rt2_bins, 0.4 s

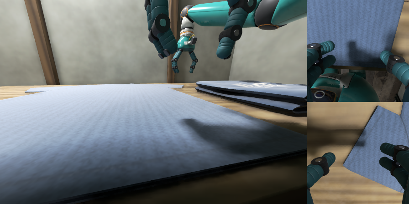R 602 -414 907, 1 0 -100, 22 97 0, 65, tips 0 -42 145, 12 40 147, -12 40 147. L 280 -153 921, 0 0 -100, -22 -98 0, 66, tips 0 42 146, 12 -41 147, -12 -41 147. Base. Head -25 15. Camera 171 -40 883, 88 -41 -26, -42 -91 0

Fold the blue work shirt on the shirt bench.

0 172 112 105 127 124 128 155 128 132 128 128 122 128 128 122 128 78 101 96 128 128 128 153 128 123 128 128 134 128 128 134 128 128 128 128 128 128
